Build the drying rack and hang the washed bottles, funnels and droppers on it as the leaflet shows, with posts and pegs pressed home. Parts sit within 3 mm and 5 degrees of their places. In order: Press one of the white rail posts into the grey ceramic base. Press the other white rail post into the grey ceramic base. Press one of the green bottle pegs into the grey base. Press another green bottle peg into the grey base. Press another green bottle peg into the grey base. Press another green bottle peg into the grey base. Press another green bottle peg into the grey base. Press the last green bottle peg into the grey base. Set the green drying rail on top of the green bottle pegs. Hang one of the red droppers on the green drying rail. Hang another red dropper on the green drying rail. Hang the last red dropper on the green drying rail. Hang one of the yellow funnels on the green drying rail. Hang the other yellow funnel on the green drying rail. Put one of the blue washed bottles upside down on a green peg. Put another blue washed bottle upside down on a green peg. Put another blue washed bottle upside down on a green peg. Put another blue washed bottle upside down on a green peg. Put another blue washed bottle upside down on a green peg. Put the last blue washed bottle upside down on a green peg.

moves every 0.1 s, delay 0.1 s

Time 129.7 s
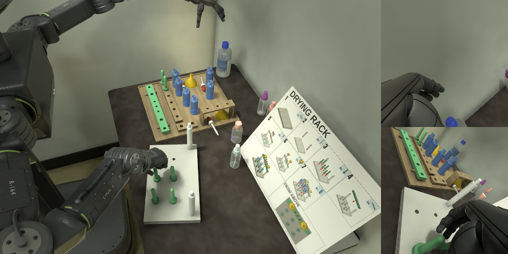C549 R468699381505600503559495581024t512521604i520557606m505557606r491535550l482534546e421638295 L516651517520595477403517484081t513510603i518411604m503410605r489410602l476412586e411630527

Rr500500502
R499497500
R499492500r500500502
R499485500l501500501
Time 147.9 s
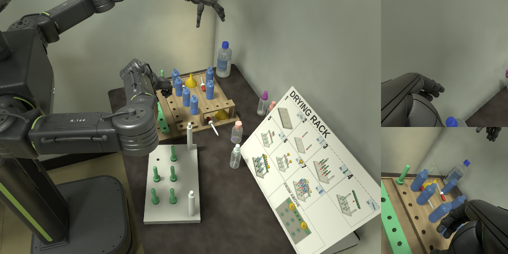C549 R469688455500600503571498571024t513521605i520558606m505558605r492534555l482533550e465629363 L516650517520595477403517484081t513510603i518411604m503410605r489410602l476412586e411629527

R493501560500496500500e492506558
R495501559500495500500e489507556
R497501558500495500500
R498502556500494499500e485519550
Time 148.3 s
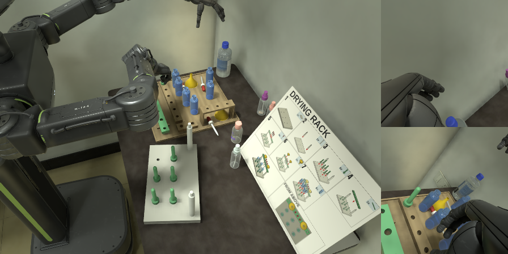C549 R467689475500600501567499574024t513521605i520558606m505558605r492534555l482533550e463631383 L516651517520595476403517484081t513510603i518411604m503410605r489410602l476412586e411630527

R498503553500494499500e482526548
R498504546500494500500e481530542 Le502500499
R499505538500495500500
R500506527
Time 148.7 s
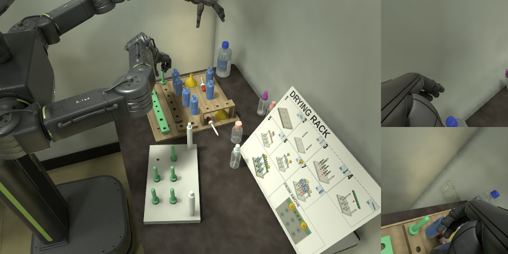C549 R466690493500600500562501579024t513521605i520558606m505558605r492534555l482533550e457638399 L516651517520595476403517484081t513510603i518411604m503410605r489410602l476412586e411631527

R500509517501498499500
R501510510
R501512506e494514508
R501513504e494517507
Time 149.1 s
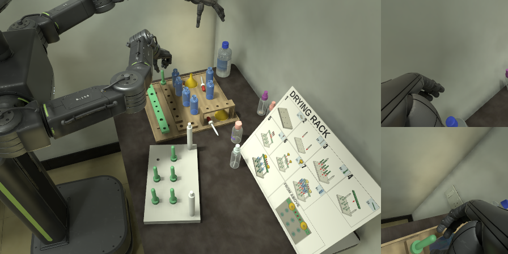C549 R466692501499600500559501581024t513521605i520558606m505558605r492534555l482533550e452642407 L516651517520595476403517484081t513510603i518411604m503410605r489410602l476412586e411630527

R500515503e494518506
R500513502e494514505
R499512501500500500500
R499507500
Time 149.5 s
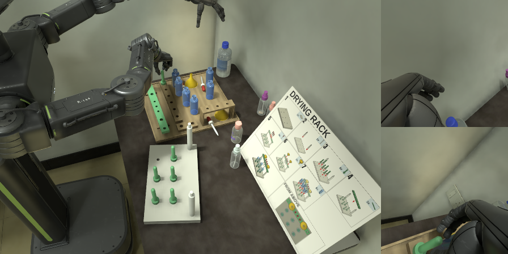C549 R466697503500600500559500581024t513521605i520558606m505558605r492534555l482533550e451647408 L516651517520595476403517484081t513510603i518411604m503410605r489410602l476412586e411630527

hold
hold
hold
hold
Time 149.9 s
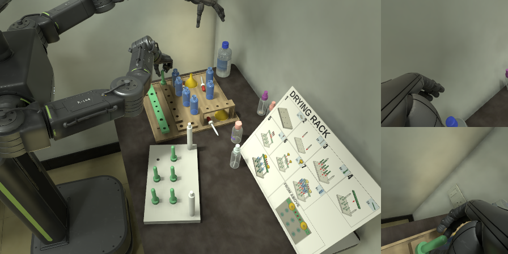C549 R466699503500600500559501581024t513521605i520558606m505558605r492534555l482533550e450648409 L516651517520595476403517484081t513510603i518411604m503410605r489410602l476412586e411630527

hold
hold
R500499498
hold
hold
R499499498
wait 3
R499499498t500505500i500493499m500495500
R499499497
Rt500505500i500494500m500495500
Rt500505500i500495500m500495500
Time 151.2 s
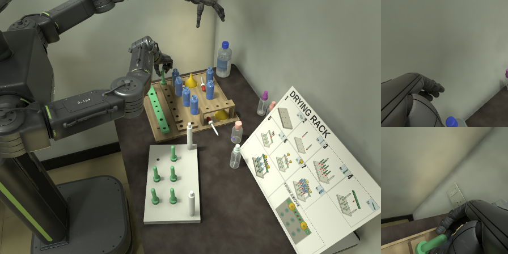C549 R466699503500600500559501581017t513524605i520553605m505554605r492534555l482533550e450648408 L516651517520595476403517484081t513510603i518411604m503410605r489410602l476412586e411630527

Rt500504500i500495500m500495500
Rt500505500i500494500m500495500
Rt500500499i499499500m500495500
Rm500495500
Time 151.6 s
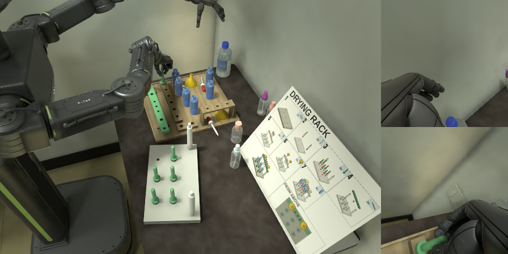C549 R466699503500600500559501581007t512528605i521548606m505548605r492534555l482533550e450648408 L516651517520595476403517484081t513510603i518411604m503410605r489410602l476412586e411630527

Rt500505499i499496499m500499499
Rt501511498i499494499m500499499r500500499l500500499
Rt501513497i499494498m500499498r500500497l500500498
Rt501511497i499494498m500497498l501500498
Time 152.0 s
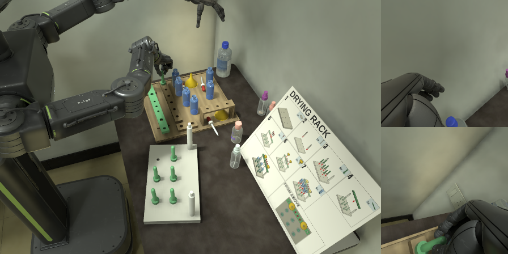C549 R466699503500600500559501581006t512529605i520547606m505547605r492534555l482533550e450648408 L516651517520595476403517484081t513510603i518411604m503410605r489410602l476412586e411630527

Rt501509497m500496498r500500497l501500498
Rt501509497l501500498
Ri498493497r500500498l500500498
hold
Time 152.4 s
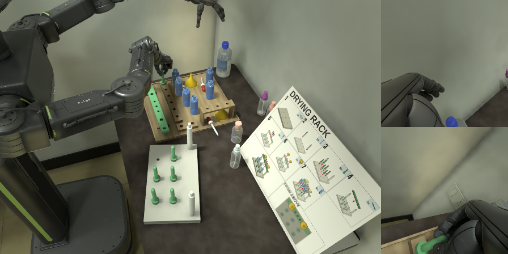C549 R466699503500600500559501581005t512530605i521547606m506547605r492534552l483533547e450648408 L516651517520595476403517484081t513510603i518411604m503410605r489410602l476412586e411630527

Rt501510497i498494498r500500498l500500498
hold
R500496499
R500493498t502510497r500501498l500501499
